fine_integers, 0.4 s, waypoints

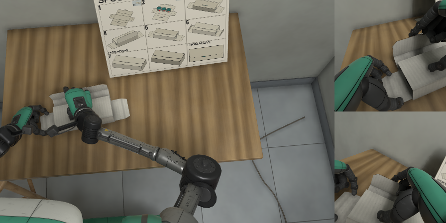R 541 40 66, 22 36 -91, 94 16 29, 50, tips 17 7 125, 15 101 125, 7 44 74, -10 40 66, -21 39 59. L 503 127 14, 7 -47 -88, -99 -13 -1, 38, tips 18 -10 125, 16 -80 125, 6 -45 64, -10 -42 57, -22 -41 52. Base. Camera 63 -249 1241, 35 -2 -94, -7 -100 0
54120,4010,6555,-18976,-23481,-6596,5027,1652,692,12471,1483,10052,12536,655,4385,7367,-1003,3997,6578,-2115,3935,5925,50335,12738,1368,20832,-18336,5289,3767,1827,-963,12464,1560,-7959,12513,643,-4501,6415,-1025,-4231,5700,-2153,-4099,5197,0,0,0

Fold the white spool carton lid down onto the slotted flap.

53504,3860,6386,-18995,-23712,-7236,4224,1552,1104,12477,1487,9223,12701,656,4391,6837,-994,3984,6055,-2032,3943,5527,50173,12871,630,20838,-18287,5053,2277,1526,-1661,12432,1560,-7359,12513,645,-4503,6371,-1028,-4248,5761,-2133,-4104,5148,-7,-5,0
